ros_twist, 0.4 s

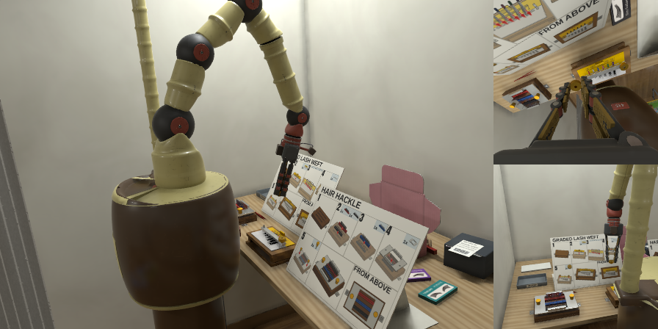R 391 139 195, -29 5 -96, -17 -99 0, 23. Base. Camera 31 -1217 662, 17 95 -25, 98 -20 -9

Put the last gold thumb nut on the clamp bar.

twist: {linear: {x: -0.042, y: -0.014, z: -0.040}, angular: {x: 0.00, y: 0.00, z: 0.24}}
gripper: {position: 0.000}
cmd_vel: {linear: {x: 0.000, y: 0.000}, angular: {z: 0.000}}
